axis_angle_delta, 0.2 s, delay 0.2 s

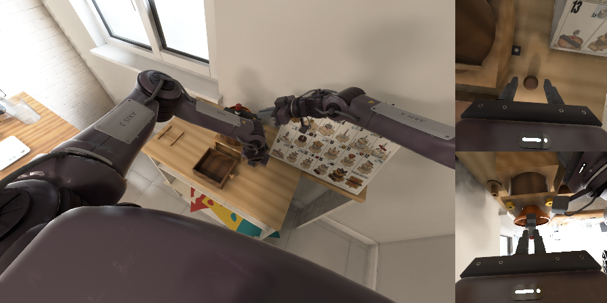R 623 65 258, 15 81 -57, -98 18 0, 10. L 539 37 49, 37 -5 -93, -13 -99 0, 54. Base. Head 20 56. Camera 125 24 714, 52 19 -83, 34 -94 0

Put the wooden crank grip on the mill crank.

left position: 0.0 0.0 -1.6; rotation: -0.48 -0.88 -0.02 0.1
base: 0.0 0.0 0.0
head: -0.1 0.0
